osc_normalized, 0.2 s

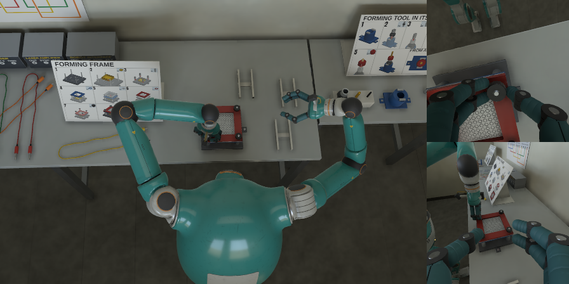R 399 -217 322, 23 86 -45, 97 -24 4, 40, tips 0 -29 146, 12 28 146, -12 28 146. L 368 67 104, 0 0 -100, 27 96 0, 22, tips 0 20 145, 12 -20 146, -12 -19 147. Base. Camera -236 134 1784, 32 -5 -94, -4 -100 4

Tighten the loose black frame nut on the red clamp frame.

[0.000, 0.000, 0.000, 0.000, 0.000, 0.000, 0.36, 0.000, 0.000, 0.000, 0.000, 0.000, 0.000, 0.000, 0.000, 0.000, 0.009, -0.002, 0.003, -0.001, -0.001, -0.515, 0.93, 0.000, -0.021, -0.012, 0.000, 0.039, -0.013, 0.000, 0.019, -0.014, 0.000, 0.000, 0.000]
